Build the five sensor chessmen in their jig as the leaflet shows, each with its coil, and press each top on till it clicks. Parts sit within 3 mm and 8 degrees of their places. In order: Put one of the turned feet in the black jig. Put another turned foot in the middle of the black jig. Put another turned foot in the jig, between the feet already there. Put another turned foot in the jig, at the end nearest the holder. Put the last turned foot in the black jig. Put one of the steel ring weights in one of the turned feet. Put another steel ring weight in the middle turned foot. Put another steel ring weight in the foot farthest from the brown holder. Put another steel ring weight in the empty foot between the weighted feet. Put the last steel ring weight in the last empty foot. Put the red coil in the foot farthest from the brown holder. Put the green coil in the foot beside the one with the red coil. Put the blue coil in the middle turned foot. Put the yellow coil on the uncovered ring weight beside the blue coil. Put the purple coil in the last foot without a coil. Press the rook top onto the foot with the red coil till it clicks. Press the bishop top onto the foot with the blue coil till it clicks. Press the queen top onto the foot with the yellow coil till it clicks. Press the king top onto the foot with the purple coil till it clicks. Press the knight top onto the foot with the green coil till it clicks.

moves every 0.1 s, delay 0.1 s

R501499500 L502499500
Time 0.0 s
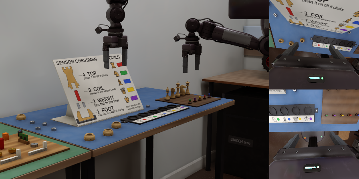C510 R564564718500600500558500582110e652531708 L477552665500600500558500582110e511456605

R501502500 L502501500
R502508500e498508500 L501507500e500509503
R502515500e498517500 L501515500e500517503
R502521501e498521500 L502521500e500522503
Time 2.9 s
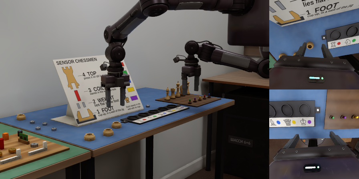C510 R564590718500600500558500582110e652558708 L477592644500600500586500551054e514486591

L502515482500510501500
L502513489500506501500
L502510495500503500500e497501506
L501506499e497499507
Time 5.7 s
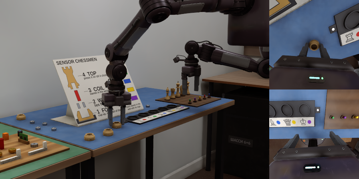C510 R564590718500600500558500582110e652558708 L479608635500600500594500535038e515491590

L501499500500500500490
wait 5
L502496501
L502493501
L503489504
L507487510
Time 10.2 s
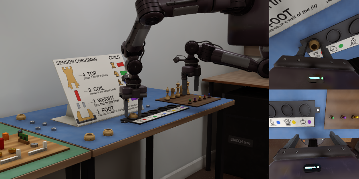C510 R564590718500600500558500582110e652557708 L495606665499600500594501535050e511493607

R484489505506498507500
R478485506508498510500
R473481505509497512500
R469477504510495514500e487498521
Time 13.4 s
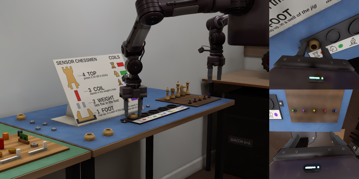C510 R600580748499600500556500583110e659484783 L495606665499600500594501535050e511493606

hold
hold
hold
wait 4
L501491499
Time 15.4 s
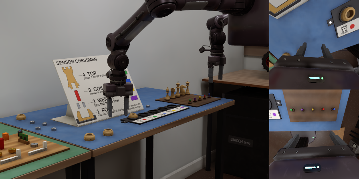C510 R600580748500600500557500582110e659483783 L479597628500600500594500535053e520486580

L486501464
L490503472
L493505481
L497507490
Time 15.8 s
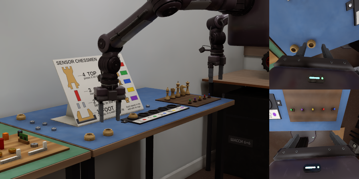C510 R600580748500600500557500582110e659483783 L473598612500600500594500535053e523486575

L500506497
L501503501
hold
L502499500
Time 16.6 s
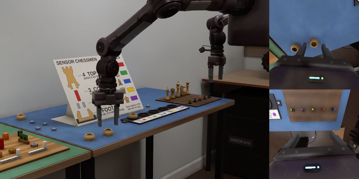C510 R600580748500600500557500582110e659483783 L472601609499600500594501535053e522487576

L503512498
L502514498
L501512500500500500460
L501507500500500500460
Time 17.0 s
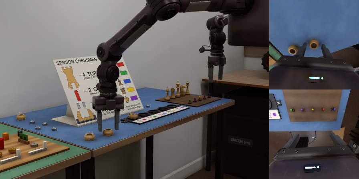C510 R600580748500600500557500582110e659483783 L472606608500600500594500535053e521488577

L502502500500500500460
L501499500500500500460
L501499500500500500490
L501499500500500500490
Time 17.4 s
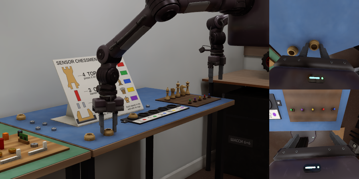C510 R600580748500600500557500582110e659483783 L472608608500600500594500535038e521489578

L501499500500500500490
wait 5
L501496500
L502493501
L503487504
L506482508
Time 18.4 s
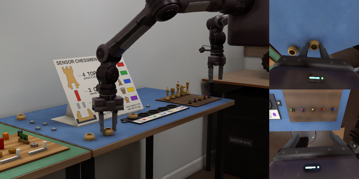C510 R600580748500600500557500582110e659483783 L472606609500600500594500535038e521489578

L513480521e500493499
L520482534e497494504
L524487542e494495510
L526493545e491499515
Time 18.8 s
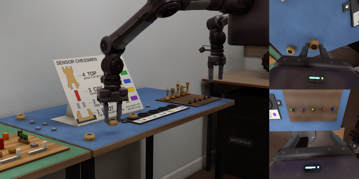C510 R600580748500600501557500582110e659483783 L477599618500600500594500535038e522486576

L526497546e489501520
L527498545e487502525
L527498546
L526499546
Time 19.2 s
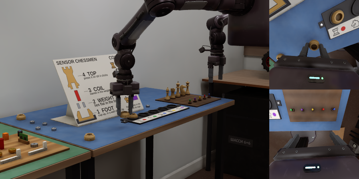C510 R600580748500600500557500582110e659483783 L488597638500600500594500535038e517486584

L526500546
L527500545
L527499546e491505539
L526499546e493505541
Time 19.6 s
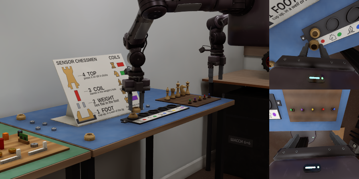C510 R600580748500600500557500582110e659483783 L500597659500600500594500535038e513488597

L526500545e495505543
L526500544
L524500543
L522502538
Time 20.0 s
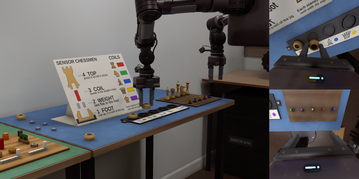C510 R601580749500600500557500582110e659483783 L511597680500600500594500535038e510491616

L517504528
L512506519
L506507509
L502507502
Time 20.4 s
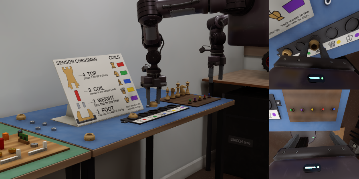C510 R601580749500600500557500582110e659483783 L519599694500600499594500535038e512494629

hold
hold
hold
hold
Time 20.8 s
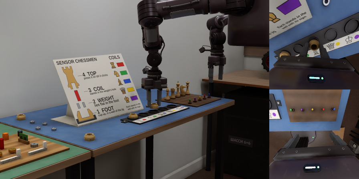C510 R601580749500600500557500582110e659483783 L519601694500600500594500535038e512496630

hold
hold
L500500498
L499500497
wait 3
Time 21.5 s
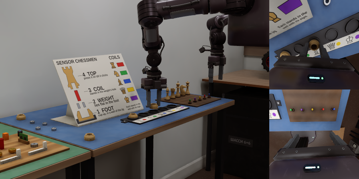C510 R601580749500600500557500582110e659483783 L519601694500600500594500535038e512496630

L500504498
L500508498
L500509498e502503506
L501508498
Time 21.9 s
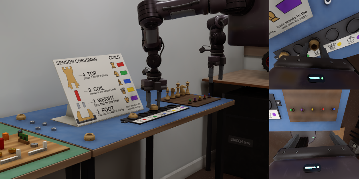C510 R601580749500600500557500582110e659483783 L518603694500600500594500535038e512497630

L501505499
L501503498
hold
L500500498
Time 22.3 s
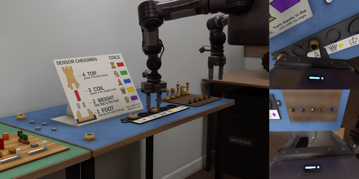C510 R601580749500600500557500582110e659483783 L519606694500600500594500535038e513497631

hold
hold
L500500498500500500512
hold
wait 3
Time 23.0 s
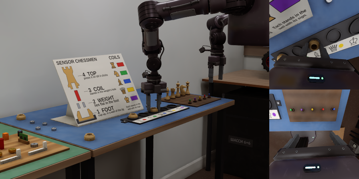C510 R601580749500600500557500582110e659483783 L519606694500600500594500535045e513497631

L501499500
hold
hold
hold
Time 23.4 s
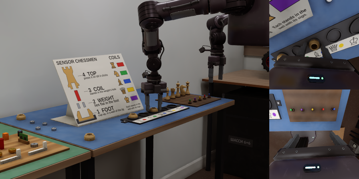C510 R601580749500600500557500582110e659483783 L519606694500600500594500535050e513497631

L500491499
L499484497500500500504
L495483490
L489485480
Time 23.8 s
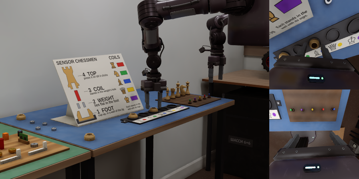C510 R601580749500600500557500582110e659483783 L518603693500600500594500535050e512496630

L481488468
L475493458e496488464
L472496453
L472498453
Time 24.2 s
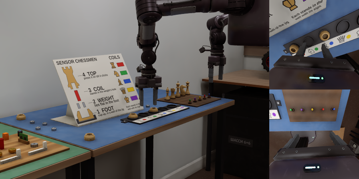C510 R601580749500600500557500582110e659483783 L510598681500600500594500535054e510491616

L472499453
L472499453e506492466
L472499454
L471499455
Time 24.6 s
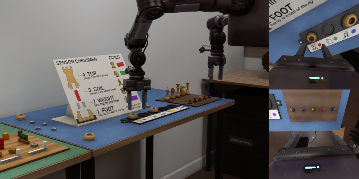C510 R600580748500600500557500582110e659483783 L498597659500600500594500535054e512488599

L472500453
L472499454
L472498454
L472498454e506497486
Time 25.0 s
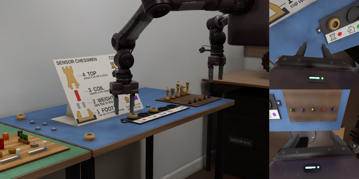C510 R600580748500600500557500582110e659483783 L484597639500600500594500535054e517486586

L472499454e505496490
L472499455e504499493
L472499455e502500497
L473499455
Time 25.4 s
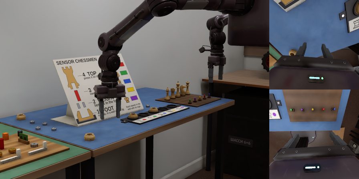C510 R600580748500600500557500582110e659483783 L471597618500600500594500535054e520485580

L474500457
L477502461
L482504470
L488505480
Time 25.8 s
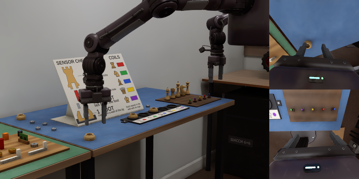C510 R600580748500600501557500582110e659483783 L460598599501600500594499535054e519487580

L495506490
L500506497
hold
hold
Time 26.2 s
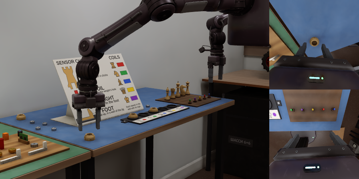C510 R600580748500600500557500582110e659483783 L456601593501600500594499535054e518489583

hold
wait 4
L502498501
hold
hold
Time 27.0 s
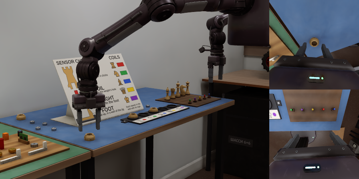C510 R600580748500600500557500582110e659483783 L456601594500600500594500535054e518489583

L502499500
hold
L502500500
L502505501
L502511501
L501513500
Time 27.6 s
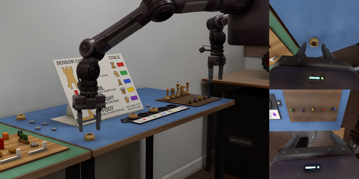C510 R600580748500600501557500582110e659483783 L456602594500600500594500535054e518490583

L501512500500500501460
L502507501500500501460
L502501501500500500460
L501499500
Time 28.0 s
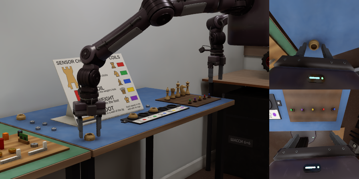C510 R600580748500600500557500582110e659483783 L456608594500600500594500535054e518493585

L501499500500500500460
L502499500500500500490
L502499500500500500490
L501499500500500500490
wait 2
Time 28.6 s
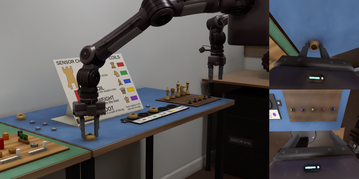C510 R600580748500600500557500582110e659483783 L456608594500600500594500535038e517493586

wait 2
L502497500
L502494501
L505489506
L510486514
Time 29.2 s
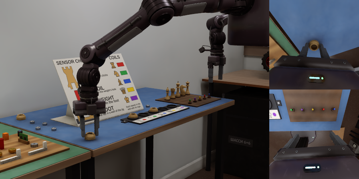C510 R600580748500600500557500582110e659483783 L457606594500600500594500535038e517493585

L517486526
L523488537
L527491543
L528493545500500500500
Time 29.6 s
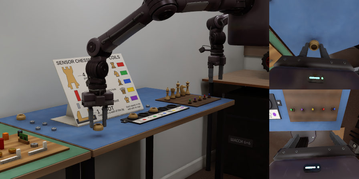C510 R600580748500600501557500582110e659483783 L464601607500600500594500535038e519489581

L528494546
L528495545
L529495545
L529495545e491499518
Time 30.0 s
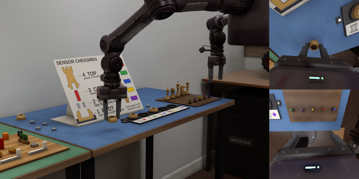C510 R600580748500600500557500582110e659483783 L476599628500600500594500535038e519488581

L528495545
L527495545
L529496545
L528496545
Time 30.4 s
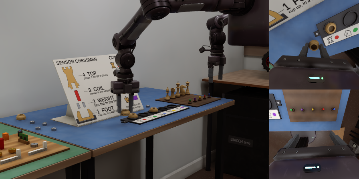C510 R600580748500600500557500582110e659483783 L488597648500600500594500535038e515488589

L528496545e491503534
L528497545e492503537
L526499541e494504537
L523503536
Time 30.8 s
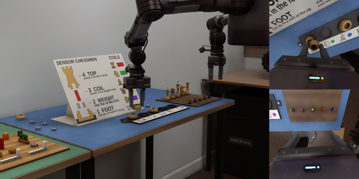C510 R600580749500600500557500582110e659483783 L500596669500600500594500535038e511490603

L517506528
L512510518
L506509508
L502507501
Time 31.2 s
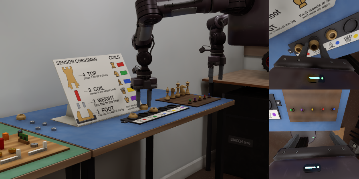C510 R601580749500600500557500582110e659483783 L507599680500600500594500535038e511493615

L500504498
hold
hold
hold
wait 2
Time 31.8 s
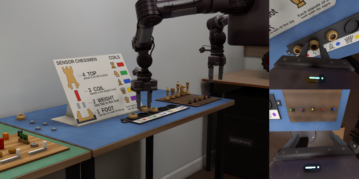C510 R601580749500600500557500582110e659483783 L507601680500600500594500535038e511495616

hold
L500500498
hold
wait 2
L500504500
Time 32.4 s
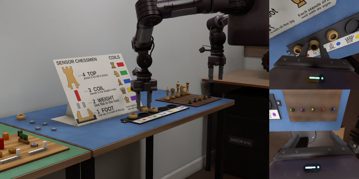C510 R600580749500600500557500582110e659483783 L507601680500600500594500535038e511495616

L500508500
L501509499
L501507499
L500505499
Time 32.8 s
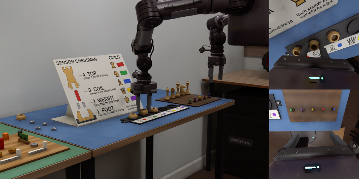C510 R600580749500600500557500582110e659483783 L507605680500600500594500535038e511496616

L500503500
L501501500
hold
hold
L501499499500500500512
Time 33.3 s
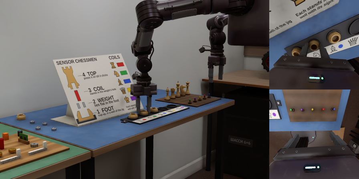C510 R601580749500600500557500582110e659483783 L507606680500600500594500535038e511497617

hold
hold
hold
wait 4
R498500498499498499460 L500492499
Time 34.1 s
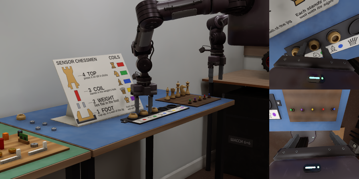C510 R600580749500600500557500582110e659483783 L507606680500600500594500535050e511497617

R495501497499495499460 L500483498
R490503495500490500460 L500473497
R486504494500487500500 L499466495
R483504493500484501460 L498457493e498478488
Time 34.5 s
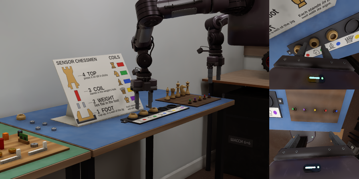C510 R598581748501600499550500586099e655483784 L507599679500600500594500535050e511494614

R481505492500482502470 L498450492e499475486
R481505492501482502500 L498447491e499474487
R481505493501483502500 L498447491e501467489
R481505493500482502500 L498447491e503461491
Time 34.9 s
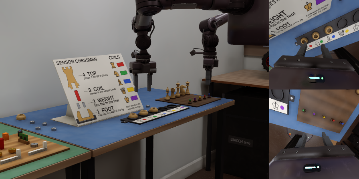C510 R589583745499600500526500597054e645484784 L505578676500600500594500535050e510483607

R481505492500482502500 L498447492e506456493
R482506492500483502500 L498449492e509456494
R482505493500482502500 L498450492e512457495
R481505493500482502500 L499457493e512464496
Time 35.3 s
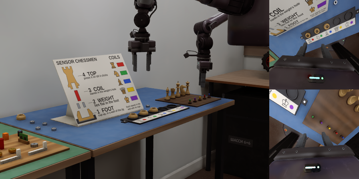C510 R581586741497600499499501600054e636485782 L504555673500600500594500535050e513465602

R481505492500483502500 L499467494e510474498
R481505492500483502500 L499478496e506485500
R481505492499482502500 L500486498e504490501
R481505493499482502500
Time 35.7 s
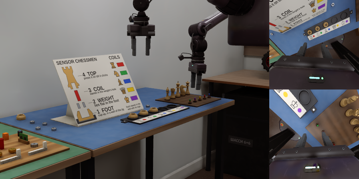C510 R572589738494600498471500596054e627485780 L503539671500600500594500535050e518453600

R481505492499482502500 L501498499
R482505492500482501500
R482505492500483501500e479498491
R482505492500483501500
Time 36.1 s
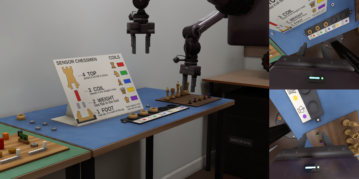C510 R563591735494600495445501584054e619486777 L503538670500600500594500535050e519451600

R482505493500482500500
R482505493500482500500
R482505493500482501500
R482505493500482501500
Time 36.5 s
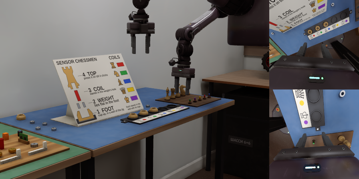C510 R554594732495600493424501566054e610486772 L503538670500600500594500535050e519451600

R482505493500483500500
R483505493500483500500
R484505493500484501500
R487504495500486501500
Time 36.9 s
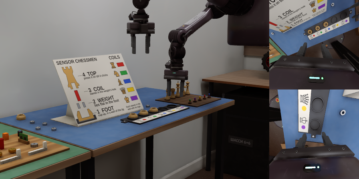C510 R546597728497600492409501542054e602487766 L503538670500600500594500535050e519451600

R490503496500489500500
R493501497500493500500
R497500499500496500500
R500500500
